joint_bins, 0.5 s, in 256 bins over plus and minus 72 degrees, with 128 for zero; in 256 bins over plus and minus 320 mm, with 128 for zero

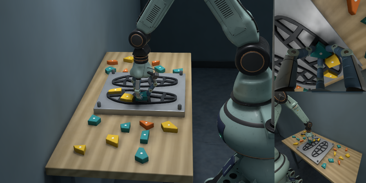R joints 11 21 120 3 33 -28, 395 -75 67, -1 1 -100, 96 27 -1, 33, tips 0 -23 145, 22 13 145, -22 13 146. Torso joints 291. Base. Camera 235 1233 784, 12 -87 -47, -99 -12 -4

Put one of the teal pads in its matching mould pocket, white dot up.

128 129 129 128 125 129 33 128 126 130 130 130 131 126 130 131 128 128 128 128
